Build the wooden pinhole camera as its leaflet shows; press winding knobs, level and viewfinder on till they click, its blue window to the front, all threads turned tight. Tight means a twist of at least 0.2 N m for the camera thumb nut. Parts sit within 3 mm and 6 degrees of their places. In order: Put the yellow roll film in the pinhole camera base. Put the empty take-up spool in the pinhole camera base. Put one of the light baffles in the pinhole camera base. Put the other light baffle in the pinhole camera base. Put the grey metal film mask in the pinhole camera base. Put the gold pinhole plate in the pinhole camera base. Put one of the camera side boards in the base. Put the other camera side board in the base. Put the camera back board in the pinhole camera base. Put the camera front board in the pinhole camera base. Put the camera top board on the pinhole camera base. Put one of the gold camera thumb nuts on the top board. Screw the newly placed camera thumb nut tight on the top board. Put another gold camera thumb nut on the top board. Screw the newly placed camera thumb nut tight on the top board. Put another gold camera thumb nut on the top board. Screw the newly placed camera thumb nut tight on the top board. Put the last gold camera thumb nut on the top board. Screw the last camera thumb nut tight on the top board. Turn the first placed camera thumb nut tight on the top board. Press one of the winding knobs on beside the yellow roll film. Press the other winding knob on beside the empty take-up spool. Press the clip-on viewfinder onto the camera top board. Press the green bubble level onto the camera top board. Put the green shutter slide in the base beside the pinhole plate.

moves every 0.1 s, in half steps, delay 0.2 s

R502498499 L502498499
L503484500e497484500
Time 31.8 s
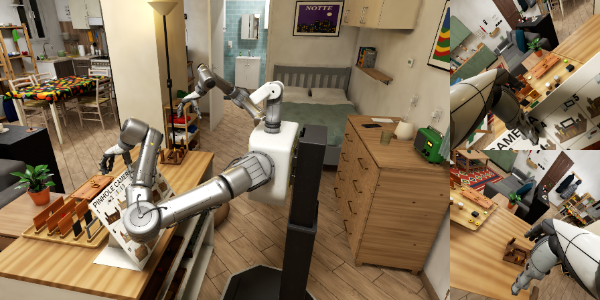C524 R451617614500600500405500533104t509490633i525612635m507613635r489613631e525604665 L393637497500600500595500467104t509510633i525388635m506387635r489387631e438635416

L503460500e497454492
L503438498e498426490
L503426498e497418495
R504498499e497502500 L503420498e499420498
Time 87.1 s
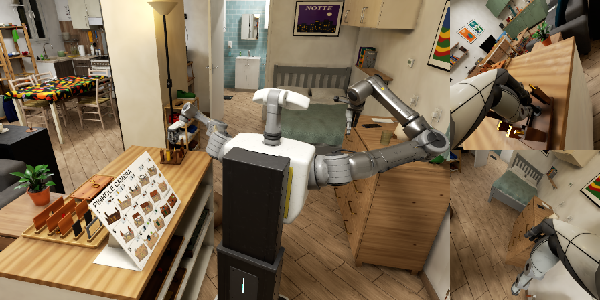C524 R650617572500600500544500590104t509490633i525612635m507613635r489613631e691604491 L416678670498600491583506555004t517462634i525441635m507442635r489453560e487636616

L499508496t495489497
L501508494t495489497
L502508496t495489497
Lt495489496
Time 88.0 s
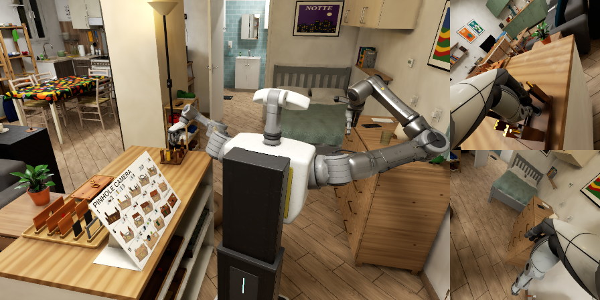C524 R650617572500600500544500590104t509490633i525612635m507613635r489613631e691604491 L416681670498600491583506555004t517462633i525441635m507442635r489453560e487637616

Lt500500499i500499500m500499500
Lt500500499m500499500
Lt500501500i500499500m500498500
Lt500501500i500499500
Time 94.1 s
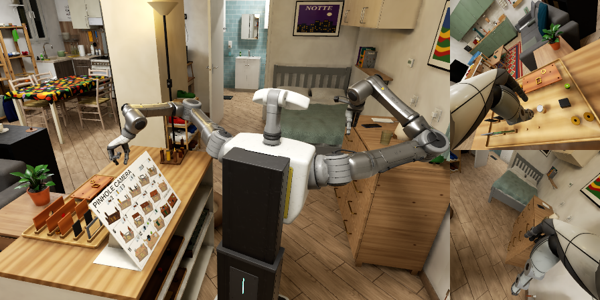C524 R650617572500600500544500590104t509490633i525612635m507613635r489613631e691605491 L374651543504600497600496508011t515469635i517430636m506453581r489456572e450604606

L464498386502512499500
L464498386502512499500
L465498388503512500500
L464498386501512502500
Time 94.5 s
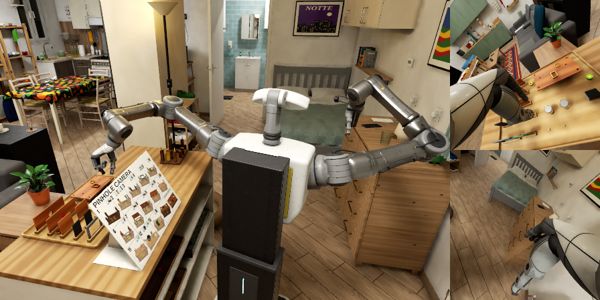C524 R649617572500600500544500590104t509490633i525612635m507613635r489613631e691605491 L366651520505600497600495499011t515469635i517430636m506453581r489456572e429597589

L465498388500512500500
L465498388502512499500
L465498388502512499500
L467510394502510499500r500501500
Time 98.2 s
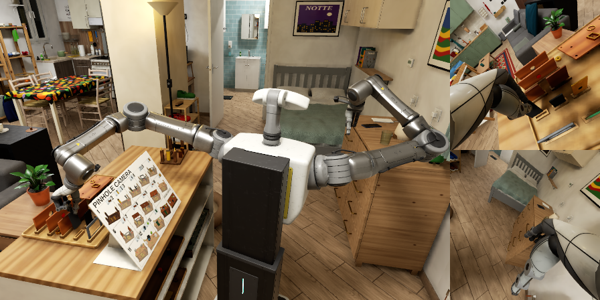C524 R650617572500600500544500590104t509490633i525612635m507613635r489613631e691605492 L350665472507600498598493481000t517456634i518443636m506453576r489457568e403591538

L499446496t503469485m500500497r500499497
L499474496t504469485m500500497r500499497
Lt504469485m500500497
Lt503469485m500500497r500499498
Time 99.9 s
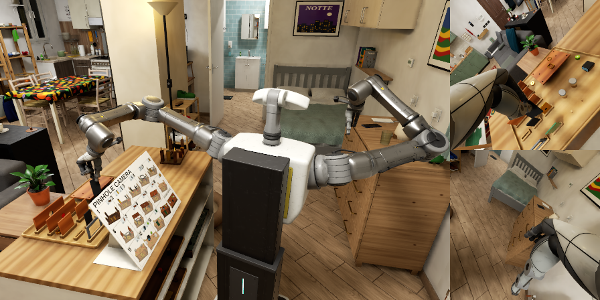C524 R649617572500600500544500590104t509490633i525612635m507613635r489613631e691604492 L364648504503600493589494455000t517456634i518443636m507452568r489453560e414592569

L547498609498528501500t503469485
L547498609499528498500t503469485
L546498607499528498500t503469485
L546498607497528500500t503469485
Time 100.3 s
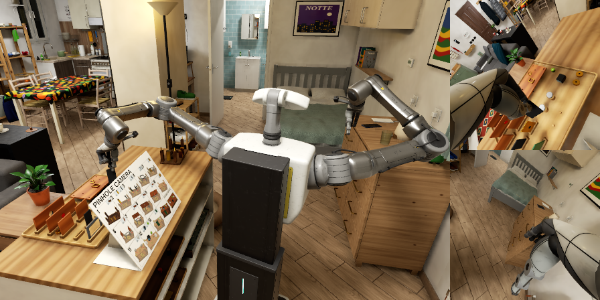C524 R650617572500600500544500590104t509490633i525612635m507613635r489613631e691604491 L373648527500599490579493439000t517456634i518443636m507452568r489453560e427597587

L547498609498526501500t503469485e593498564
L547498609498526501500t503469485e599490558
L547496609498528501500t503469485e600496552
L547498606497528500500t503469485
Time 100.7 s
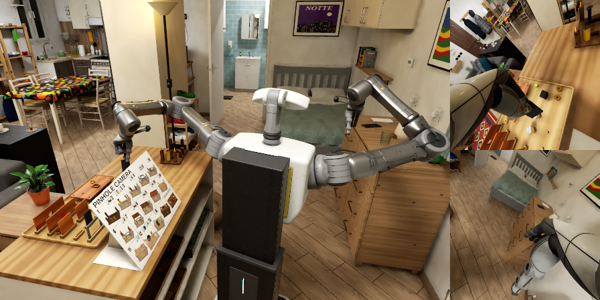C524 R649617572500600500544500590104t509490633i525612635m507613635r489613631e691604491 L382648549498599488566492425000t517456634i518443636m507452568r489453560e443600601

L546498607497528500500t503469485
L546498607498526501500t503469485
L547498609498526501500t503469485
L546498607498528501500t503469485
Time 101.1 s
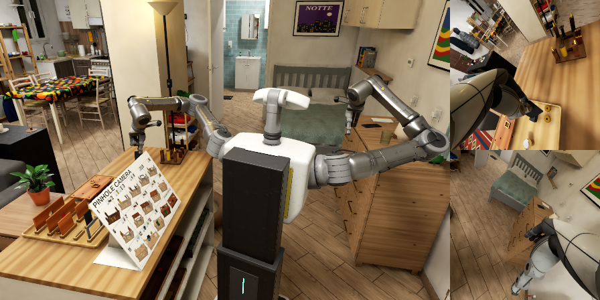C524 R650617572500600500544500590104t509490633i525612635m507613635r489613631e691604491 L392648572495599486550490414000t517456634i518443636m507452568r489453560e463601611

L546498607497528500500t503469485
L546498607498528501500t503469485
L546500607498526501500t503469485
L547498606498526501500t503469485
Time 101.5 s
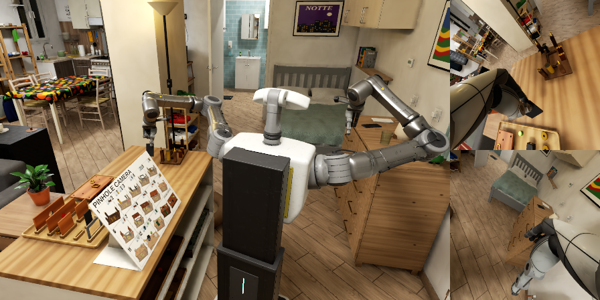C524 R650617572500600500544500590104t509490633i525612635m507613635r489613631e691604491 L401648595491598485533488406000t517456634i518443636m507452568r489453560e482604616

L547498606500526500500t503469485
L546498607498528501500t503469485
L544498606498528501500t503469485e552504498
L543502604498526501500t503469485e539502497
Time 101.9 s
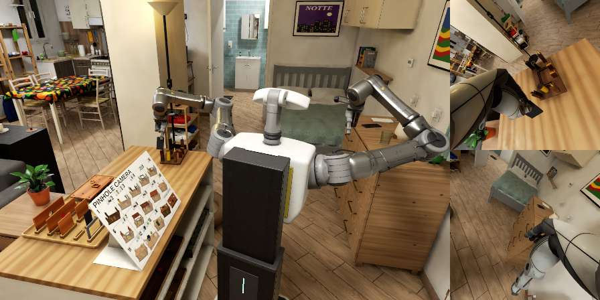C524 R650617572500600500544500590104t509490633i525612635m507613635r489613631e691604491 L411648617487598485515486402000t517456634i518443636m507452568r489453560e496606617

L537518589500522500500t503469485
L528540568500518500500t503469485
L514560537501510502500t503469485
L505574511t503469485
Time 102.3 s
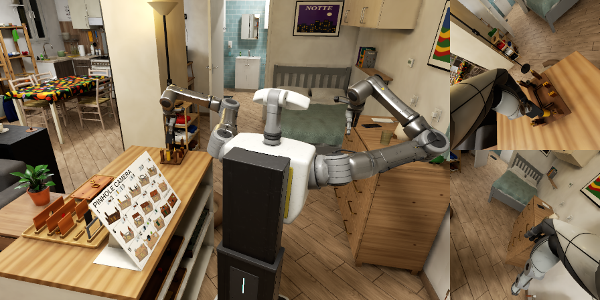C524 R650617572500600500544500590104t509490633i525612635m507613635r489613631e691604491 L420650638484598485497484401000t517456634i518443636m507452568r489453560e504608617

L499576498t503469485
L498570497t502469485
L498552497t502469485e502542499
L499532496t502469485e499532498
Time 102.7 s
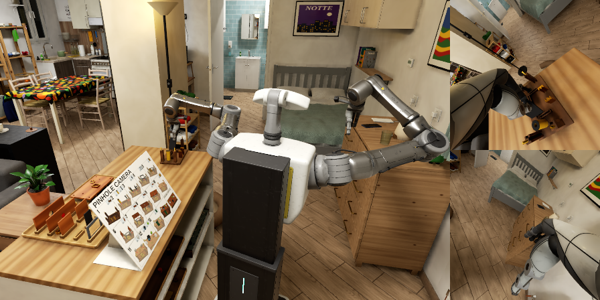C524 R650617572500600500544500590104t509490633i525612635m507613635r489613631e691604491 L422664644483597485493484402000t517456634i518443636m507452568r489453560e506617617

L500514497t502469485
L500502497t502469485
Lt502469485
Lt502469485
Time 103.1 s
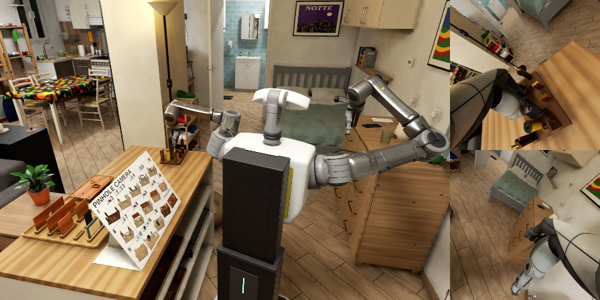C524 R650617572500600500544500590104t509490633i525612635m507613635r489613631e691604491 L421672644483597486493484402000t517456634i518443636m507452568r489453560e506623617

Lt502469485
Lt502469485
Lt502469485
Lt502469485
L499498498t502469485i507533481
Lt502469485
Lt502469485
Lt502469485
L500500497t502469485
L500504497502500499500t502469485
L500508497502502499500t502469485
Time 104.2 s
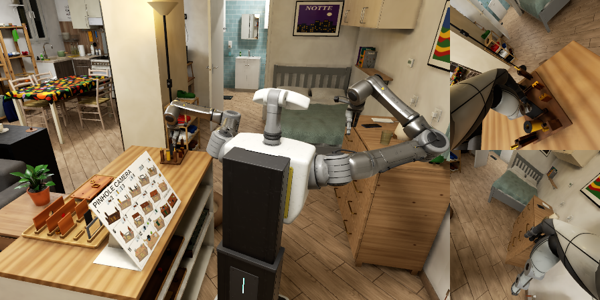C524 R650617572500600500544500590104t509490633i525612635m507613635r489613631e691604491 L421672644483597486493484402000t517456634i518443635m507452568r489453560e506623617

L498508497t502469485
L498508497t502469485
L500506500t502469485
Lt502469485
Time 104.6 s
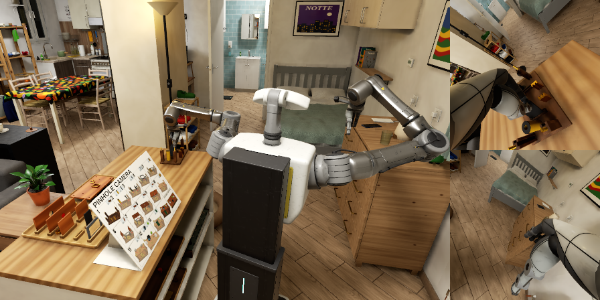C524 R650617572500600500544500590104t509490633i525612635m507613635r489613631e691604491 L421674644483598486492485401000t517456634i518443635m507452568r489453560e506624617

L501500502t502469485
L501500504t502469485
L501500504503500500500t502469485
L501498502504500499500t502469485
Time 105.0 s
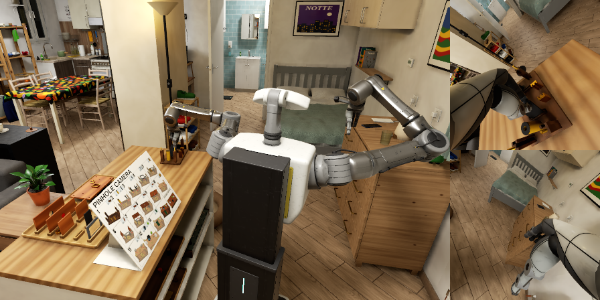C524 R650617572500600500544500590104t509490633i525612635m507613635r489613631e691604491 L421674644483598486492485402000t517456634i518443635m507452568r489453560e506625617

L501498494509500499500t502469485
L501498487514502500500t502469485
L502498482517502500500t502469485
L502498482516502499500t502469485
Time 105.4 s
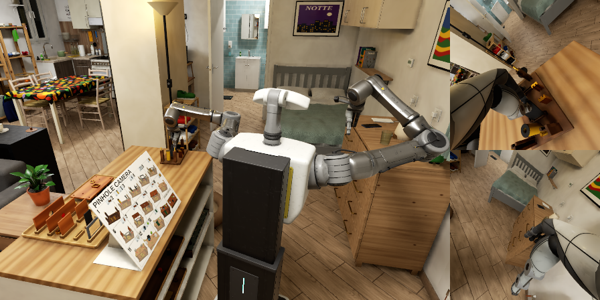C524 R650617572500600500544500590104t509490633i525612635m507613635r489613631e691604491 L421675644483598490492489401000t517456634i518443636m507452568r489453560e506624617

L503498483515502497500t502469485
L501500484513502498500t502469485
L497500485513502494500t502469485
L492500486511502488500t502469485
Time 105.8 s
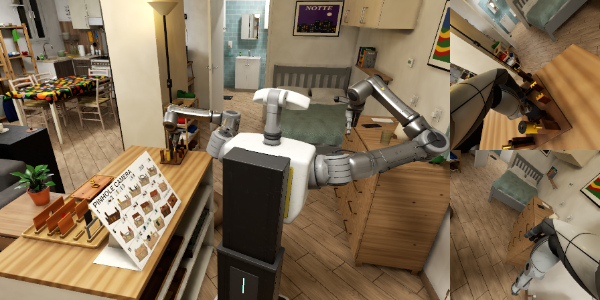C524 R650617572500600500544500590104t509490633i525612635m507613635r489613631e691604491 L422675642484599502490500401000t517456634i518443636m507452568r489453560e506623617

L488500489509502484500t502470485
L487502495502500482500t502469485
L486502498499500484500t502469485
L489504498498500487500t502469485
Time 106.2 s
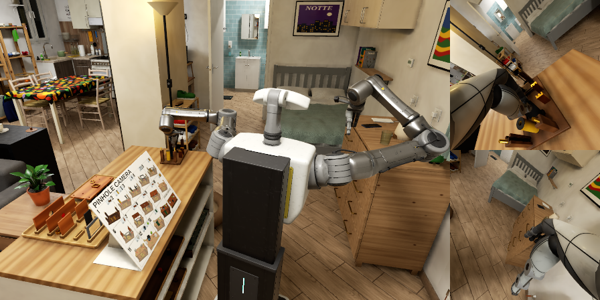C524 R650617572500600500544500590104t509490633i525612635m507613635r489613631e691604491 L421675640492599509489508401000t517456634i518443636m507452568r489453560e501621617

L493506497t502469485e484490501
L495504496503500498500t502469485e494492502
L499502496504500499500t502469485e501500502
L499504496t502469485
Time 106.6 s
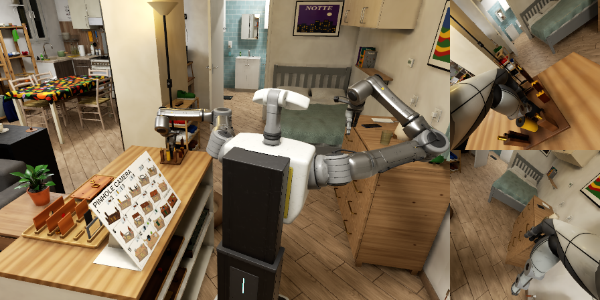C524 R650617572500600500544500590104t509490633i525612635m507613635r489613631e691604491 L419677640500600508490508401000t517456634i518443636m507452568r489453560e495619618

Lt502469485
L499500498t502469485
Lt502469485
Lt502470485
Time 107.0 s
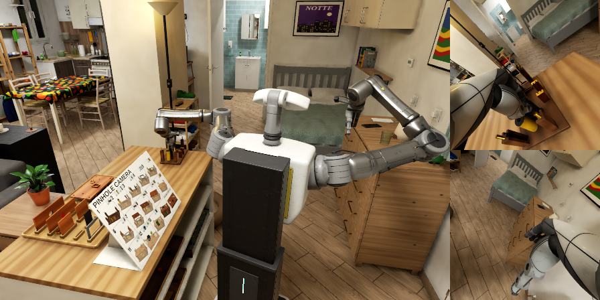C524 R650617572500600500544500590104t509490633i525612635m507613635r489613631e691605491 L419677640500600509490509401000t517456634i518443636m507452568r489453560e494619618

Lt502469485
Lt500484494i503518493
Lt500499500i500501500
Lt500501500i500499500
hold
Lt500500499i500500499
Lt500500499i500500499
Lt499504499i499495499m500500501
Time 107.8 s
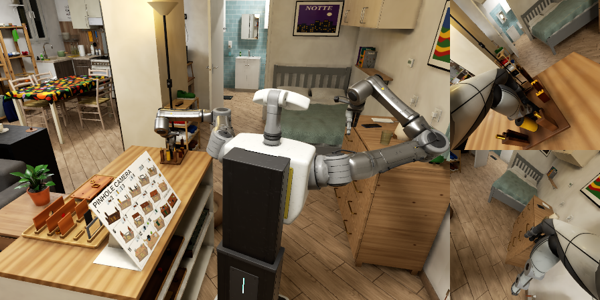C524 R650617572500600500544500590104t509490633i525612635m507613635r489613631e691605491 L419677640500600509490509401000t517459634i518441636m507452568r489453560e494619618

Lt499506500i499494500m500499504r500502505
Lm500500505
Lt500501501i500498501m500502507r500501506
L500482497m500501505r500501506
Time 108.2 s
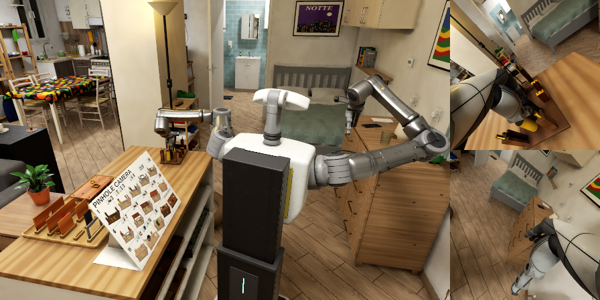C524 R650617572500600500544500590104t509490633i525612635m507613635r489613631e691605491 L419678640500600509490509401002t517462633i517437635m507451570r489454561e494620618

L500452497i500501500m500500502
L500426497m500500502r500501504
L500410497m500500502r500501502
L492408489500498500500m500500502e498444497
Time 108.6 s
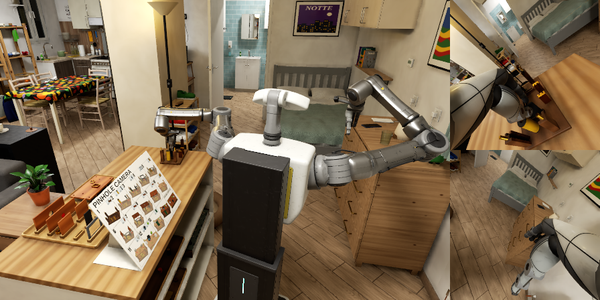C524 R650617572500600500544500590104t509490633i525612635m507613635r489613631e691605491 L419674640500600509490509401003t516463634i517435636m507452576r489456569e494617618

L479410473499492498500m500500502e489440495
L460430453499484498500m500500502e472428491
L441462429498478497500e454448490
L430486414498474497500e441478492
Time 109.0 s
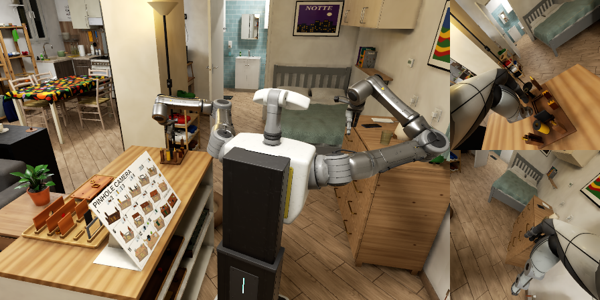C524 R650617572500600500544500590104t509490633i525612635m507613635r489613631e691604491 L417656638500600509492509401003t516463634i517435636m507453579r489457571e493606617

L424496409496472498500e437498493
L424498409497472500500e435502491
L424500409497472500500e430504488
L426498408496472498500e431502485
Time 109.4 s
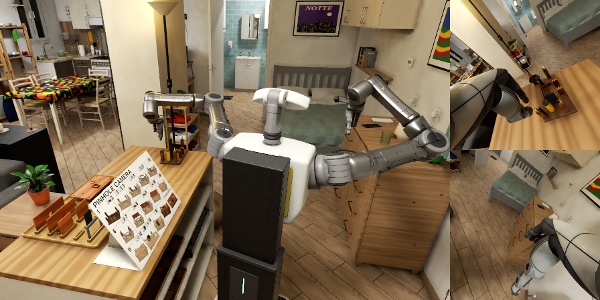C524 R650617571500600500544500590104t509490633i525612635m507613635r489613631e691604491 L404651622500600508510508401003t516463634i517435636m507453580r489457571e481599615

L428498407496470498500e430500480
L430498407496470498500
L432498403497470500500
L436498401497470500500
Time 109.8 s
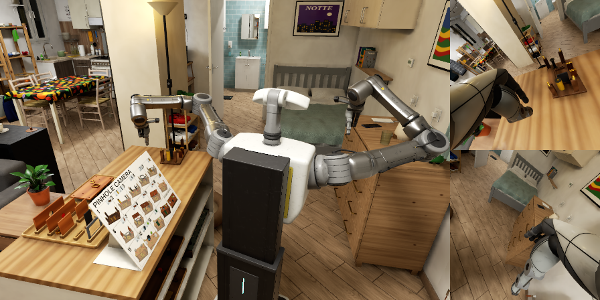C524 R650617572500600500544500590104t509490633i525612635m507613635r489613631e691604491 L388651604501600506530505405003t516463634i517435636m507453580r489457571e466599612

L441498398496470498500
L445498397496470498500
L450498393497470500500
L456498392497470500500
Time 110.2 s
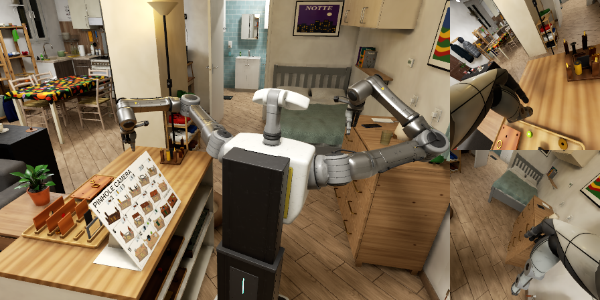C524 R649617572500600500544500590104t509490633i525612635m507613635r489613631e691605491 L375651584501600504549503413003t516463634i517435636m507453580r489457571e451599605

L459498389496470498500
L464498389496470498500
L469498385496470498500
L476498385497470500500
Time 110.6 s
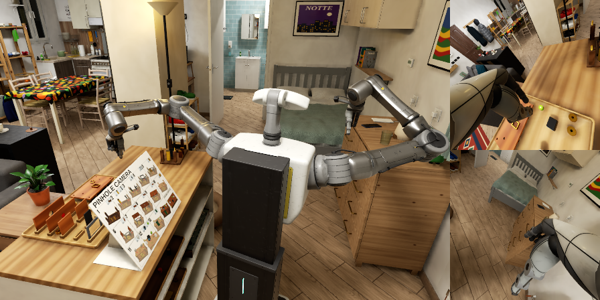C524 R649617572500600500544500590104t509490633i525612635m507613635r489613631e691605491 L365651563503600502566500425003t516463634i517435636m507453580r489457571e437599597

L479496383497472500500
L482498383496472498500
L484498382496472498500
L486498383494470499500
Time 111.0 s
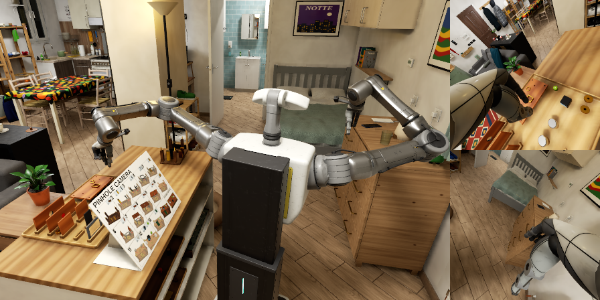C524 R649617572500600500544500590104t509490633i525612635m507613635r489613631e691605491 L359651540503600501580498441003t516463634i517435636m507453580r489457571e426597586

L489498383496470498500
L489498383496472498500
L486498383496472498500
L488510389496474501500
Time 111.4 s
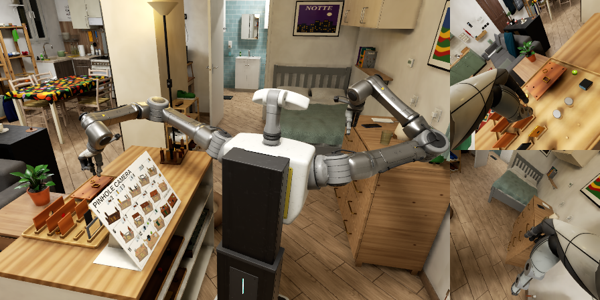C524 R649617572500600500544500590104t509490633i525612635m507613635r489613631e691605491 L356651516506600500591495459003t516463634i517435636m507453580r489457571e416594573

L490530405497476500500
L494550431497482500500
L496566463
L500572486
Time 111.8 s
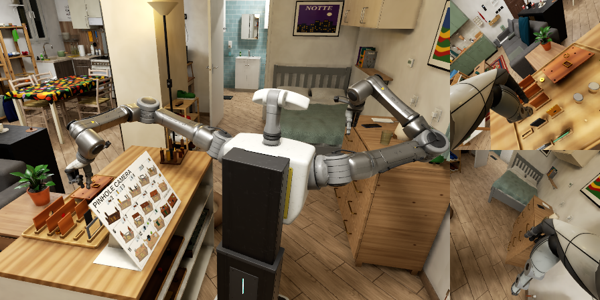C524 R650617571500600500544500590104t509490633i525612635m507613635r489613631e691605491 L354654494507600500597493476003t516463634i517435636m507453580r489457571e409591558

L500570497
L502552499
L502526499498498501500
hold
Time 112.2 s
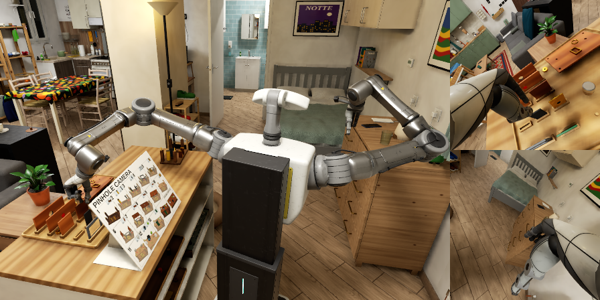C524 R650617572500600500544500590104t509490633i525612635m507613635r489613631e691605492 L353668489507600499598493480003t516463634i517435636m507453580r489457571e407591552

hold
hold
Lt500503500i500497500
Lt499506500i499495500
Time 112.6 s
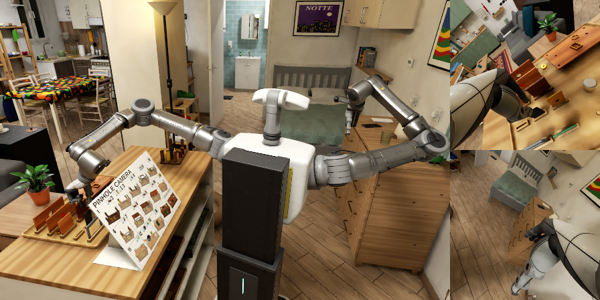C524 R650617572500600500544500590104t509490633i525612635m507613635r489613631e691605492 L353671489507600499598493481003t516463634i517435636m507453580r489457571e407591552

Li499495500
hold
hold
hold
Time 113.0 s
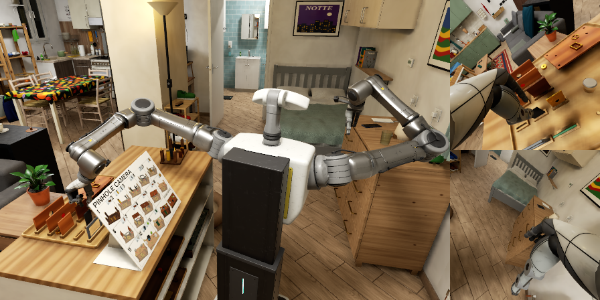C524 R649617572500600500544500590104t509490633i525612635m507613635r489613631e691605492 L353671489507600499598493481010t515468634i516431636m507452580r489457571e407591552

L500508497
L502526496
L502538496
L502540496
L500530497
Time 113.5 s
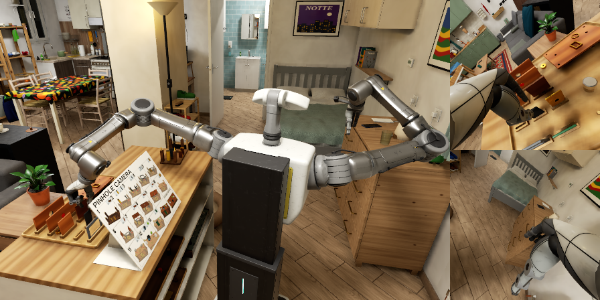C524 R650617572500600500544500590104t509490633i525612635m507613635r489613631e691605492 L353673489507600499598493481011t515469634i516430636m507452580r489457571e406591551

L502514499
hold
hold
hold
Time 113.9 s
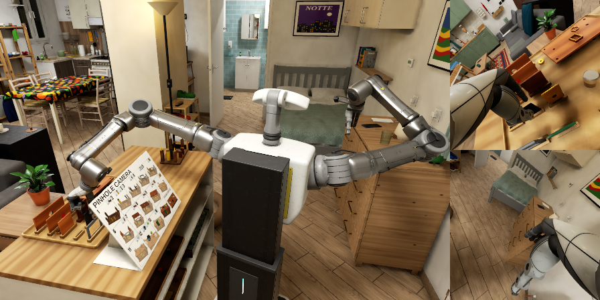C524 R649617572500600500544500590104t509490633i525612635m507613635r489613631e691605492 L353680489507600499598493481011t515469634i516430636m507452580r489457571e406592549

hold
hold
L502500496
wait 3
Lt501495500i501504500
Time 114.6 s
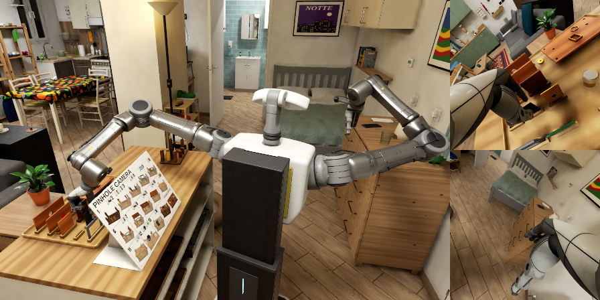C524 R650617572500600500544500590104t509490633i525612635m507613635r489613631e691605492 L354680489507600499598493481011t515469634i516430636m507452580r489457571e406592549

Lt501494500i501506500
Lt501494500i501506500
Lt501495500i500506500
Lt501496500i501506500
Lt501496500i501506500
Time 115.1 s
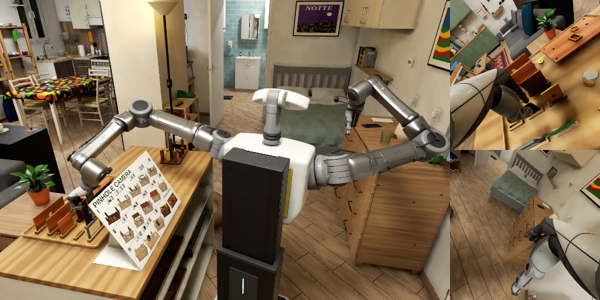C524 R649617572500600500544500590104t509490633i525612635m507613635r489613631e691605492 L354680489507600499598493481002t516463634i517436636m507453580r489457571e406592549

Lt501496500i501506500
Li500504500
Lt501488496i502513495m500500499r500500499
Lt502476489i504524488m500500496r500500497
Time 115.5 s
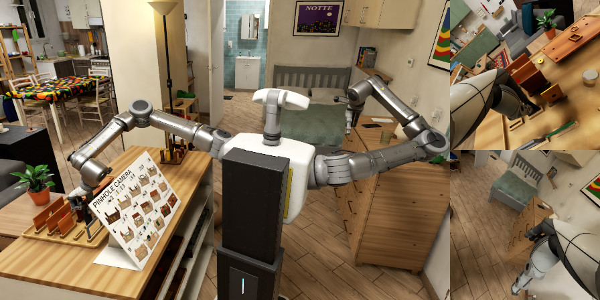C524 R650617572500600500544500590104t509490633i525612635m507613635r489613631e691605492 L354680489507600499598493481000t517459635i518442636m507453580r489457571e406592549

Lt504467483i507532481r500500497
Lt504468484i506532482m500500497r500500497
L500488497t503469484i506532482m500500497r500500497
L502468496t504469484m500500497r500500497
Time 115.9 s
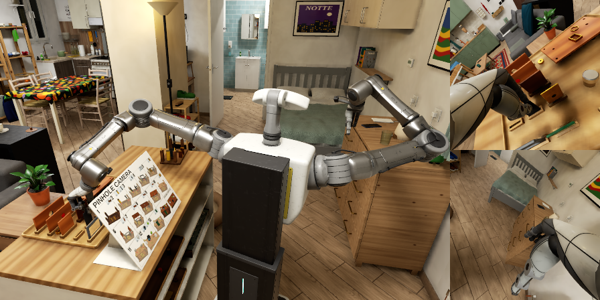C524 R649617572500600500544500590104t509490633i525612635m507613635r489613631e691605492 L354680489507600499598493481000t517457634i518444635m507452576r489457568e406592549

L502442496t504469484m500500497r500500497
L500422497t503469485m500500497r500499497
L499410498t503469485m500500497r500499497
L499402496t503469485m500500497r500499497
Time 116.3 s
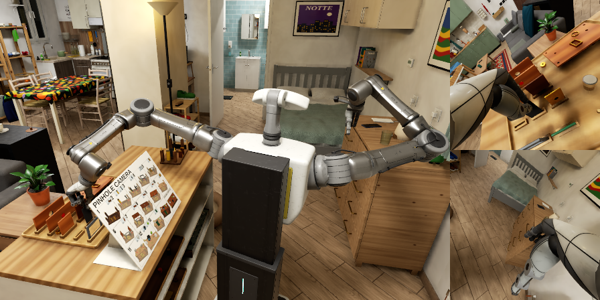C524 R649617572500600500544500590104t509490633i525612635m507613635r489613631e691605492 L354672489507600498598493481000t517457634i518444635m507452573r489456565e406591551

L500408497t503469485m500500497r500499498
L500422497t503469485m500499498
L500446497t503469485r500498499
L499474496t503469485m500499499
